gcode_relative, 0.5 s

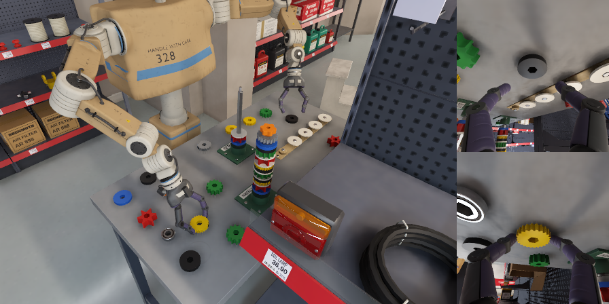R 546 -321 16, 48 13 -87, -25 97 0, 53, tips 0 -34 146, 0 35 147. L 413 365 55, 36 -34 -87, 69 72 0, 74, tips 0 46 146, 0 -45 147. Base. Camera 987 -646 754, -53 55 -65, 71 70 1

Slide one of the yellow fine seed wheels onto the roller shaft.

T1 G91 G1 X0.5 Y-0.2 Z6.4 A0.0 B0.0 C0.0 S36.7
T1 M100 (thumb) 0.0 5.9 -0.8
T1 M100 (index) 0.0 -3.4 -0.8
T2 G91 G1 X0.4 Y-0.2 Z-0.2 A0.0 B0.0 C0.0 S74.7
